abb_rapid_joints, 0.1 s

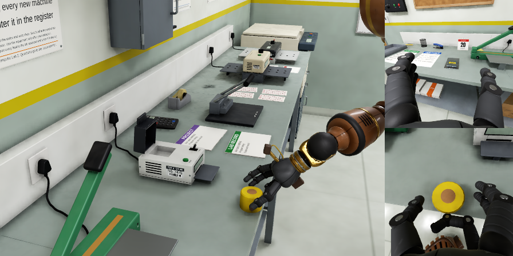R joints -39 8 120 -30 -46 145, 342 -359 43, 61 -39 -69, -55 -84 -1, 102, tips 0 -61 145, 23 59 147, 0 59 147, -23 -22 97. L joints 4 20 85 103 -33 0, 665 258 204, 85 -52 -7, -52 -85 -9, 126, tips 0 76 145, 23 -74 147, 0 -74 147, -23 -74 147. Torso joints 935. Camera 944 443 657, -41 -82 -39, -90 44 1
T_ROB_R: MoveAbsJ [-39.3,8.3,119.6,-30.5,-46.3,145.3], vmax, fine, tool0;
T_ROB_R: g_MoveTo 102.1;
T_ROB_R: Set_thumb [0.0,-60.9,144.7];
T_ROB_R: Set_index [23.0,59.2,146.8];
T_ROB_R: Set_middle [0.0,58.9,146.8];
T_ROB_R: Set_ring [-23.0,-21.7,97.5];
T_ROB_L: MoveAbsJ [4.0,19.8,85.2,103.1,-33.1,0.4], vmax, fine, tool0;
T_ROB_L: g_MoveTo 126.1;
T_ROB_L: Set_thumb [0.0,75.8,144.9];
T_ROB_L: Set_index [23.0,-74.1,146.5];
T_ROB_L: Set_middle [0.0,-74.1,146.5];
T_ROB_L: Set_ring [-23.0,-74.1,146.5];
Set_torso [935.0];

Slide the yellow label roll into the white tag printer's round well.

T_ROB_R: g_MoveTo 62.8;
T_ROB_R: Set_thumb [0.0,-39.2,144.7];
T_ROB_R: Set_index [23.0,58.9,146.8];
T_ROB_R: Set_middle [0.0,39.3,147.8];
T_ROB_R: Set_ring [-23.0,-21.6,97.4];
